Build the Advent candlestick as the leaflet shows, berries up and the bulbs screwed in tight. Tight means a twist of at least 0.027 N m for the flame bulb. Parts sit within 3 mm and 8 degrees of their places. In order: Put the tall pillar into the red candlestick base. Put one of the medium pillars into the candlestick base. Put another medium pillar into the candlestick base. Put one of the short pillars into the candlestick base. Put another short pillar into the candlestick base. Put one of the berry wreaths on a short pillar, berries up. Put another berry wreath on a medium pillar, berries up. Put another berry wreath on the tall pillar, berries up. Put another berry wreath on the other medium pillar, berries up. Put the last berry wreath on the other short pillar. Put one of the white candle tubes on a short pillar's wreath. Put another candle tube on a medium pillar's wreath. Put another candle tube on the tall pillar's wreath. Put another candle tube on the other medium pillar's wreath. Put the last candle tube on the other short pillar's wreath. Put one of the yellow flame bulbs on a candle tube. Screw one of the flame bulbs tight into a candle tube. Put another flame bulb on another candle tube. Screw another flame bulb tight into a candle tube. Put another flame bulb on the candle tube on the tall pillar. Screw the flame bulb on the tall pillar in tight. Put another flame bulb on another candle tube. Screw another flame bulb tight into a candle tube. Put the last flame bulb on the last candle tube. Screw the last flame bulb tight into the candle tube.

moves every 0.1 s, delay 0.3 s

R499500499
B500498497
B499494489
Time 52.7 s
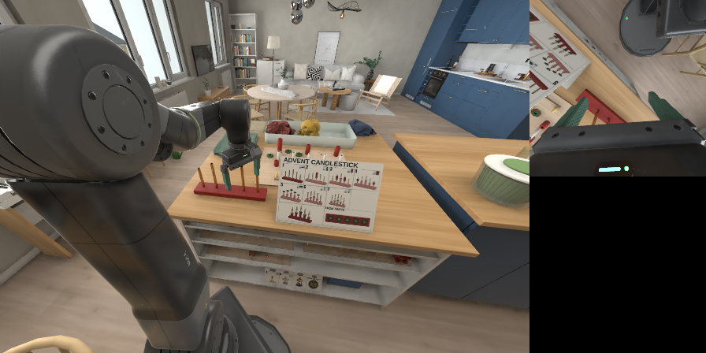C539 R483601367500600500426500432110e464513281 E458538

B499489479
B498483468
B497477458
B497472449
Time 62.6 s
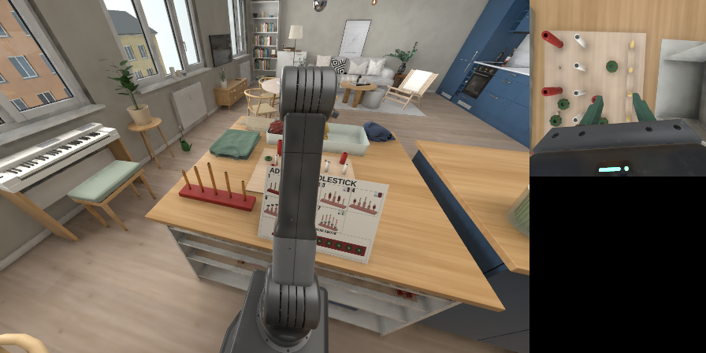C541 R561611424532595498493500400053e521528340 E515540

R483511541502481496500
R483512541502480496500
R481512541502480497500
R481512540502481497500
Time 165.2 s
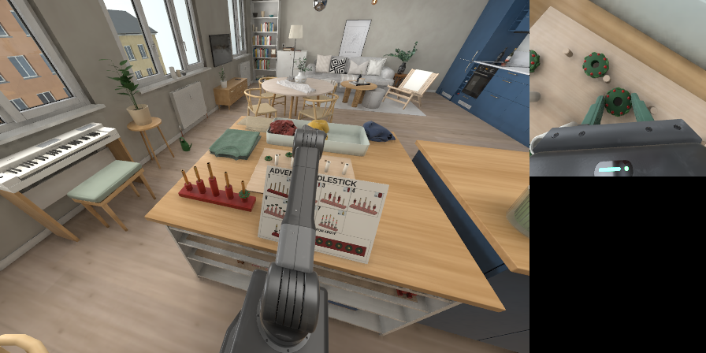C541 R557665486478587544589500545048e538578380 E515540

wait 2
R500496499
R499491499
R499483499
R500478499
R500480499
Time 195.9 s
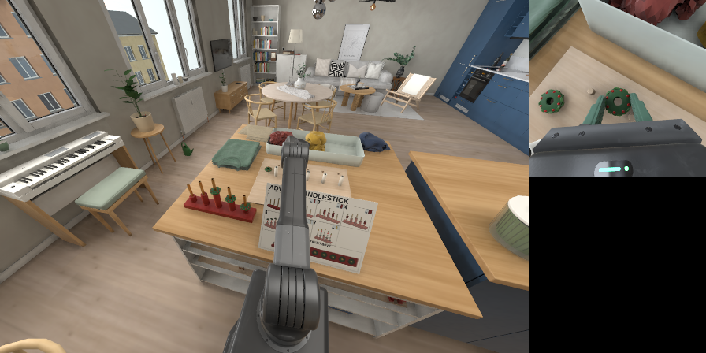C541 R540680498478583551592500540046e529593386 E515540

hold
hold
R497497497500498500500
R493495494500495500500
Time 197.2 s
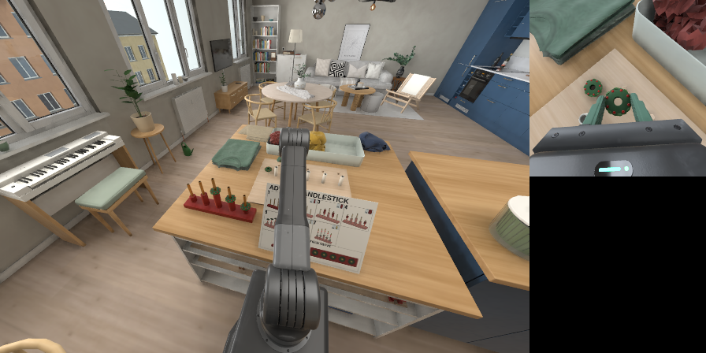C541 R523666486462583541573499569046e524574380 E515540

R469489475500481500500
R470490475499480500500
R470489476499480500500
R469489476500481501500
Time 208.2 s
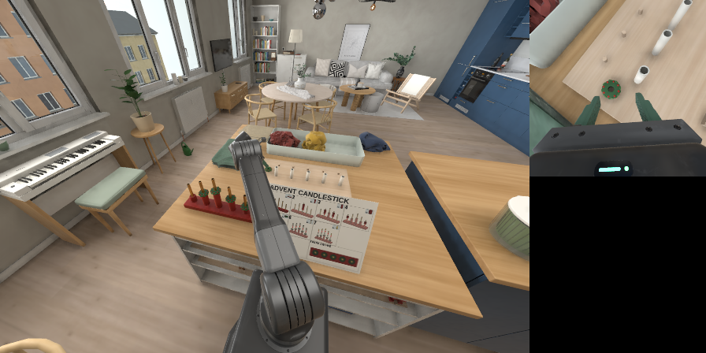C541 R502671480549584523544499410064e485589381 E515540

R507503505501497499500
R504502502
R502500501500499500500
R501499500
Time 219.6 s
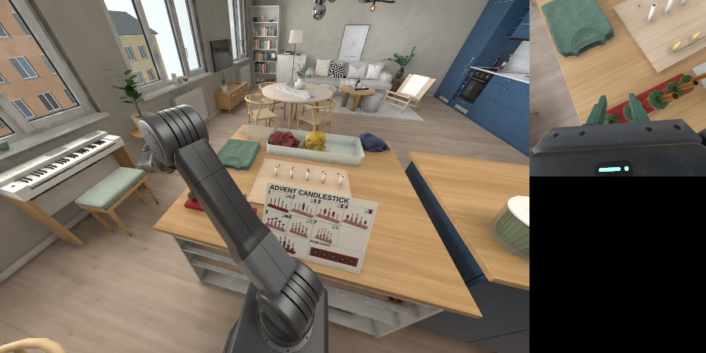C541 R424636418533583545580500440040e458544331 E515540

R553506516
R553506517500502500500
R553506516
R554506515500502500500
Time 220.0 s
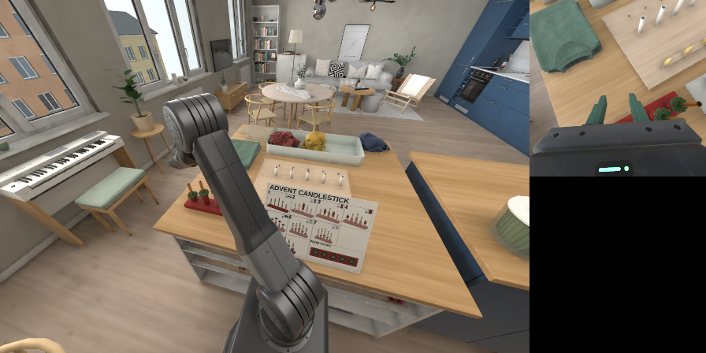C541 R447639426534583543579500438040e469540336 E515540

R554506515
R554506516500501500500
R554508515500502500500
R553509513500502500500
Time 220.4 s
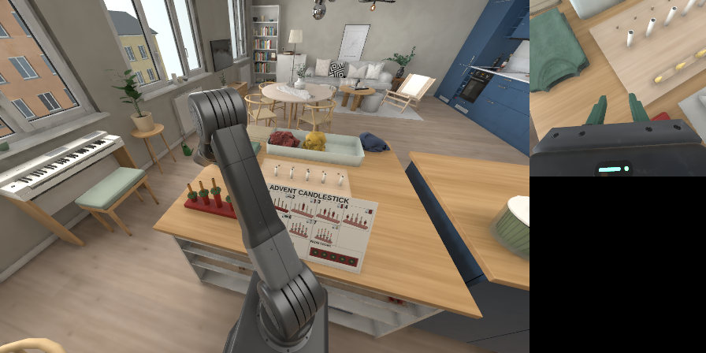C541 R469642433535584542577500436040e479538342 E515540

R554508511500502500500
R555506509
R555506508500502500500
R554506508
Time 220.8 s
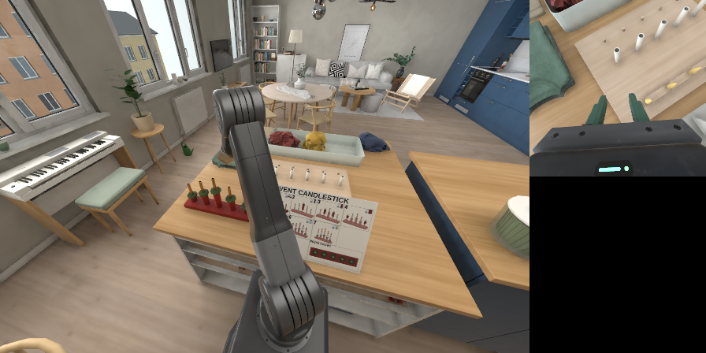C541 R492646440536584541576500434040e489539348 E515540

R554507507501502500500
R554507505
R555507503500502500500
R556507502
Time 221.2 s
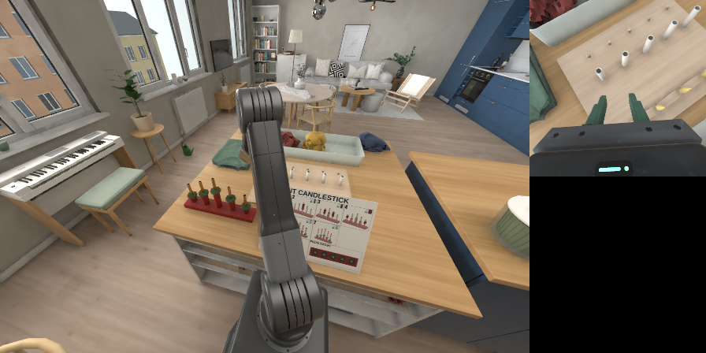C541 R515649445536584540574500433040e499540353 E515540

R555506501500501500500
R554505501500502500500
R554505501
R555506502500502500500
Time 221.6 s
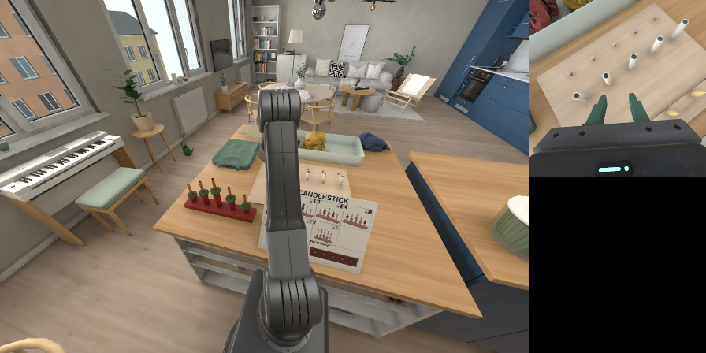C541 R539653447537584539572500431040e511542357 E515540

R556507501
R555507500500502500500
R555507500
R554507500500502500500
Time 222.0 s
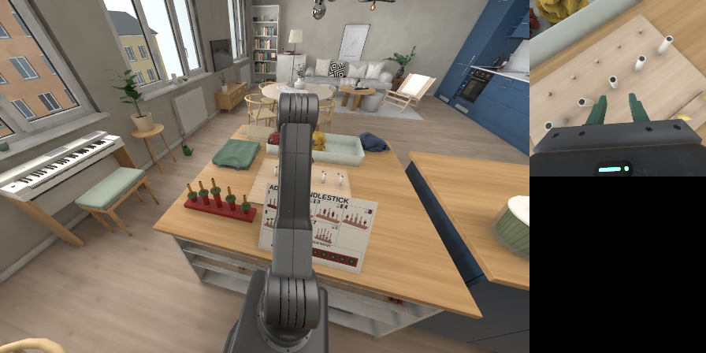C541 R562656449538585537571500429040e523546360 E515540

R554506500
R553505501500502500500
R551505501
R546508501
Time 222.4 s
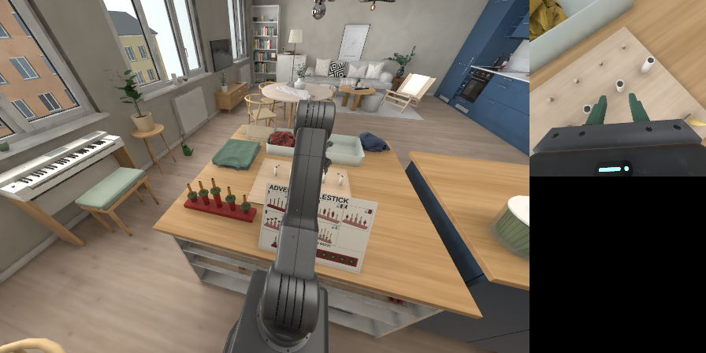C541 R586659450538585536569500427040e535551364 E515540

R537509500500501499500
R527508500
R517507500501501500500
R509507500501501500500
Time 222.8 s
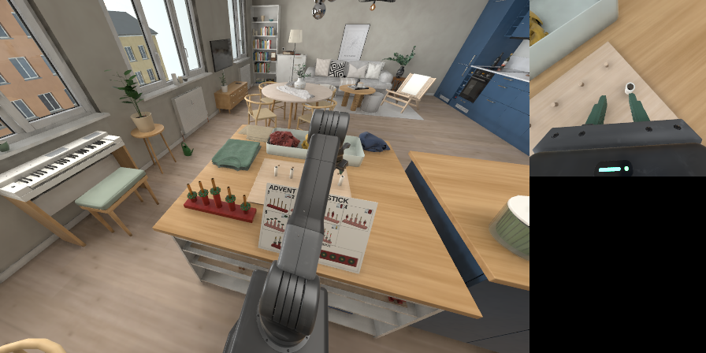C541 R608662451538585535567500426040e547559366 E515540

R504504500
R501501500
hold
hold
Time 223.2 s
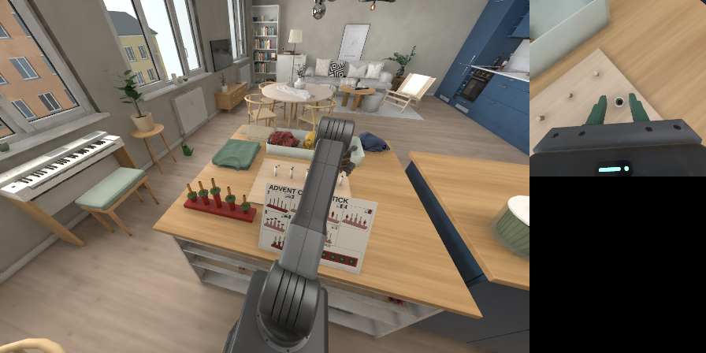C541 R616666451539585535566500425040e552564368 E515540

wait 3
R498499499
hold
R498499499
hold
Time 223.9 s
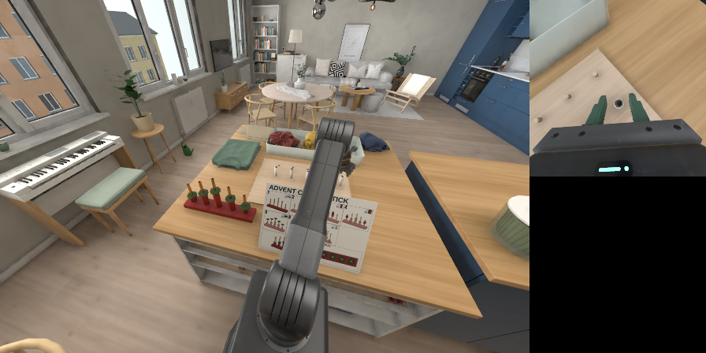C541 R617667451539585535566500425040e552564368 E515540

hold
R499505499
R499513499
R500522499
R501526500
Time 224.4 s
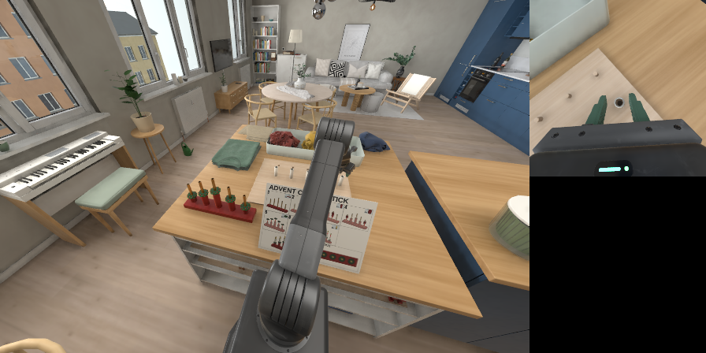C541 R616667451539585535566500425040e552564368 E515540

R500522500
R499513500
R499505500
hold
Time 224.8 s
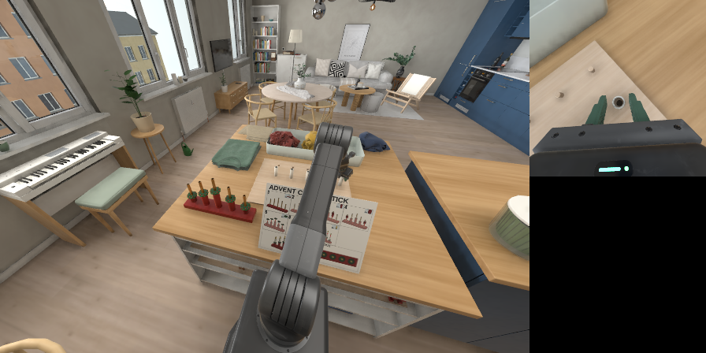C541 R616677451539585535566500425040e553569370 E515540

hold
R499498499500500500473
hold
hold
R500499499
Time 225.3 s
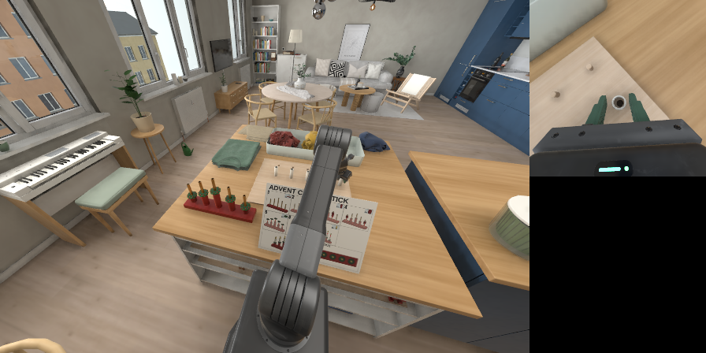C541 R616680452539585535566500425040e554572372 E515540

hold
hold
hold
hold
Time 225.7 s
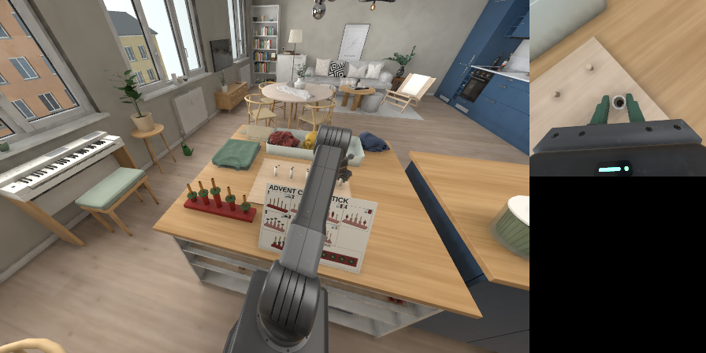C541 R617679451540585535566500425022e554572372 E515540

R499495500
R499490500
R498482500
R498477499
R498479499
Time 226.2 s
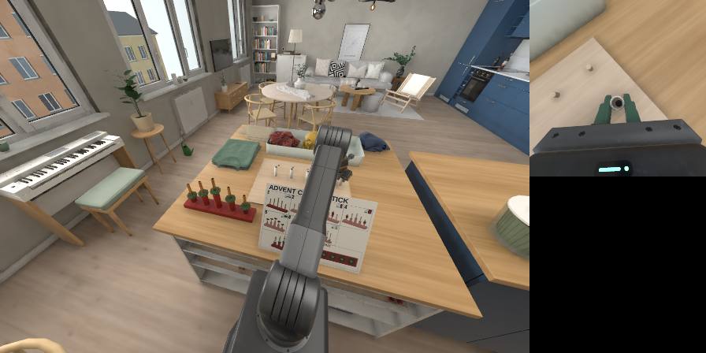C541 R617678451540585535566500425021e554571371 E515540

R499485499
R500492499
hold
hold
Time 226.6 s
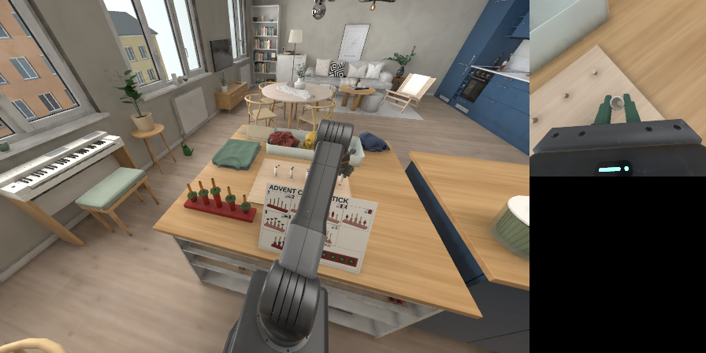C541 R616670452539585535566500425021e552567369 E515540

hold
R493497497
R485494494500499500500
R474489489500498500500
R465486486500497500500
